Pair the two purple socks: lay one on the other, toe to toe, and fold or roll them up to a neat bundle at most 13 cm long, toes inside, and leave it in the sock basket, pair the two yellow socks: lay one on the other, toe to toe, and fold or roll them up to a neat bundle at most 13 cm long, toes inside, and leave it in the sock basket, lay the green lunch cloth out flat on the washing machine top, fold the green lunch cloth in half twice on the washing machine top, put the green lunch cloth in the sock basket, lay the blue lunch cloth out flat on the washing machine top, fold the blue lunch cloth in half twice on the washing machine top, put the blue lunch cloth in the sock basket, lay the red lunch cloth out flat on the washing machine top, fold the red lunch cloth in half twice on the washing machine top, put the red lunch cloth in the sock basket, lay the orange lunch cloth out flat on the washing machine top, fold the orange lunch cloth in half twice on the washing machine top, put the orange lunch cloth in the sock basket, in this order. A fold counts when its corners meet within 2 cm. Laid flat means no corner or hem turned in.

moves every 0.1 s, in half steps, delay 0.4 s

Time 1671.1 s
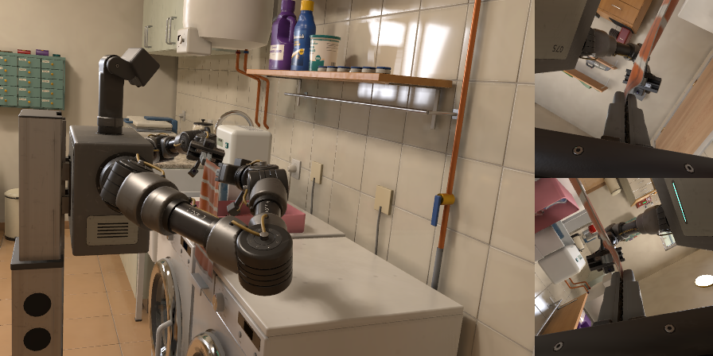C511 R474563593446510584417477450002e506578473 L460563631511511401596523513002e405572742

hold
hold
hold
R502508500498500502500 L500508500498498502500
R502516500496502504500 L502516500498498506500
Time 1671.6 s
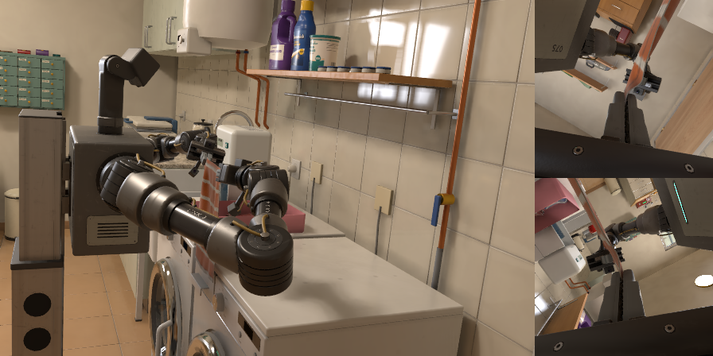C511 R474563593446510584417477449002e506578474 L461563631511511401596523513002e405572742

R506518502494502508500 L506520502500498510500
R510514504492504508500 L510516504502498512500
R516512506492504508500 L516512506502494512500
R522512508490506510500 L522510508502492514500
R528510510488510512500 L528510510502490516500
R532510512486512512500 L534510512504490518500
